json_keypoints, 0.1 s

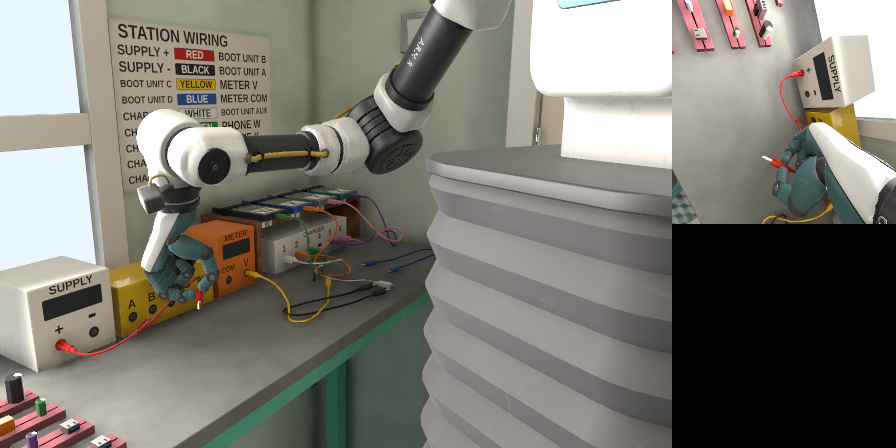R 271 -454 83, -56 8 -82, 68 -53 -52, 0, tips 18 35 106, 19 55 108, 7 45 64, -10 43 57, -21 41 52. Base. Camera 459 294 361, -46 -86 -23, -88 47 0
{"arm": {"points": [338.5, -463.8, 182.0, 264.0, -448.4, 88.6, 277.8, -459.0, 78.1], "thumb": [18.3, 34.9, 105.7], "index": [18.6, 55.3, 108.4], "middle": [6.8, 45.0, 64.2], "ring": [-9.8, 42.7, 57.1], "little": [-21.4, 40.8, 52.2]}, "base": [0.0, 0.0, 0.000]}

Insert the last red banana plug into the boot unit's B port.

{"arm": {"points": [328.0, -471.3, 185.1, 265.9, -450.0, 84.2, 277.1, -464.6, 76.2], "thumb": [18.3, 38.0, 104.4], "index": [19.6, 51.5, 106.6], "middle": [6.8, 45.1, 64.3], "ring": [-9.9, 42.9, 57.4], "little": [-20.7, 40.0, 53.1]}}
